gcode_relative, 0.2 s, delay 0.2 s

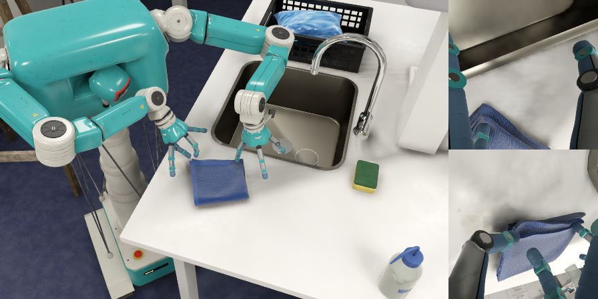R 332 181 947, 43 35 -83, 68 48 55, 16, tips 0 -15 123, 96 0 108, 0 15 123, -96 0 108. L 422 369 936, 11 14 -98, 32 93 17, 126, tips 0 73 123, 90 0 114, 0 -72 124, -95 0 110. Camera 1139 -107 1923, -60 29 -75, 45 90 0

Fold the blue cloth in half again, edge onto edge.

T1 G91 G1 X-3.0 Y-4.7 Z-1.6 A-0.4 B0.3 C3.0 S15.8
T2 G91 G1 X0.0 Y0.1 Z9.0
T2 M100 (middle) 0.0 -1.0 -1.0
